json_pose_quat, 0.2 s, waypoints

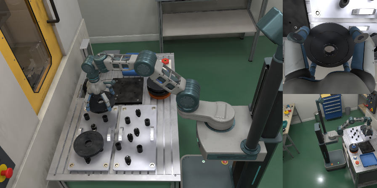R 707 -112 146, 0 0 -100, 69 72 0, 153, tips 0 -88 157, 87 0 158, 0 84 158, -86 0 158. Base. Camera 304 899 1203, 11 -70 -70, -99 -7 -9
{"arm": {"position": [0.707, -0.112, 0.146], "rotation": [0.001, 0.374, 0.928, 0.002], "gripper": 0.153, "thumb": [0.000, -0.088, 0.157], "index": [0.087, 0.000, 0.158], "middle": [0.000, 0.084, 0.158], "ring": [-0.086, 0.000, 0.158]}, "base": [0.000, 0.000, 0.000]}

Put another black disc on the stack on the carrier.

{"arm": {"position": [0.660, -0.143, 0.166], "rotation": [0.000, 0.371, 0.929, -0.002], "gripper": 0.139, "thumb": [0.000, -0.049, 0.161], "index": [0.031, -0.002, 0.160], "middle": [-0.001, 0.028, 0.158], "ring": [-0.028, -0.002, 0.158]}}
